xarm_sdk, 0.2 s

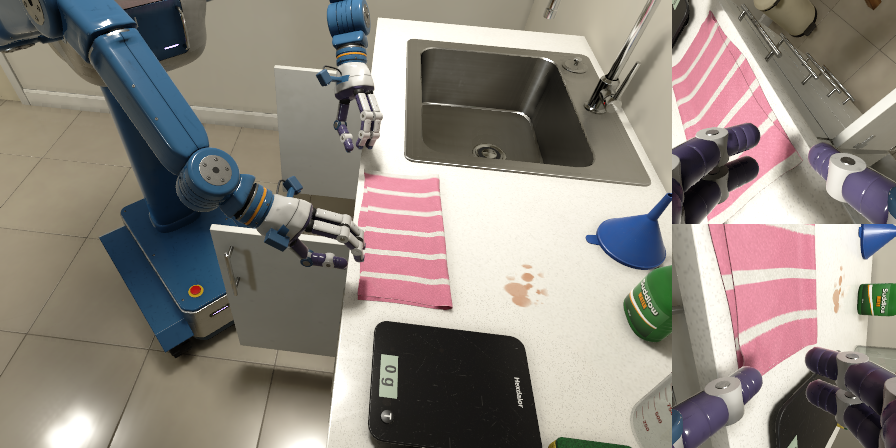R 798 20 974, 60 59 -54, 39 38 84, 27, tips 0 -22 145, 12 21 147, -12 21 147. L 593 212 971, 62 -37 -69, -77 -10 -63, 30, tips 0 24 145, 12 -23 147, -12 -23 146. Camera 1103 -272 1526, -50 43 -75, 62 78 4
right.set_servo_cartesian([797.7, 19.8, 974.4, 122.9, 0.0, 134.7])
right.set_gripper_position(179)
right.move_thumb(0.0, -22.4, 145.4)
right.move_index(11.5, 21.2, 146.8)
right.move_middle(-11.5, 21.4, 146.7)
left.set_servo_cartesian([593.3, 211.9, 971.3, -137.6, -20.2, -100.2])
left.set_gripper_position(203)
left.move_thumb(0.0, 24.1, 145.4)
left.move_index(11.5, -22.9, 146.6)
left.move_middle(-11.5, -23.4, 146.3)

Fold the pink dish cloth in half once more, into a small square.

right.set_servo_cartesian([798.6, 19.9, 975.2, 122.8, 0.0, 134.7])
right.move_thumb(0.0, -22.9, 145.9)
right.move_index(11.5, 21.7, 147.0)
right.move_middle(-11.5, 21.3, 146.7)
left.set_servo_cartesian([593.2, 211.7, 971.1, -137.6, -20.2, -100.2])
left.set_gripper_position(202)
left.move_thumb(0.0, 24.5, 145.6)
left.move_index(11.5, -22.6, 146.6)
left.move_middle(-11.5, -23.3, 146.4)
